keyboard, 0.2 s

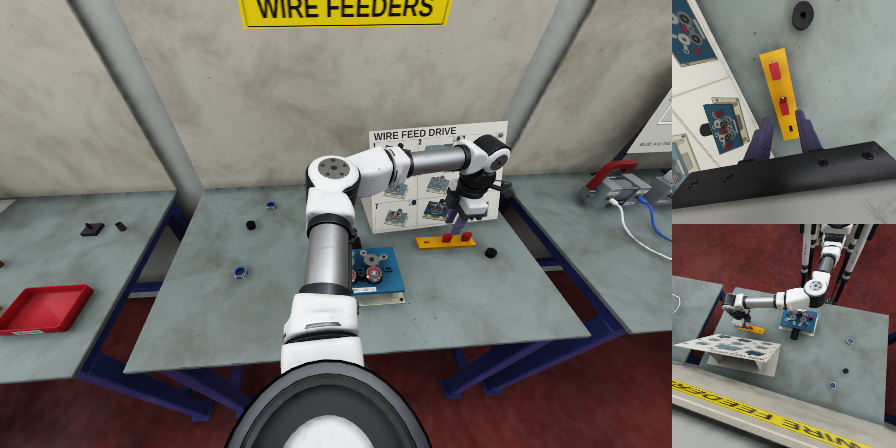R 328 517 485, 0 100 0, 7 0 -100, 32. Base. Head -4 47. Camera 598, 0 73 69, 100 0 0

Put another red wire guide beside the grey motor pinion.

> d1 f4
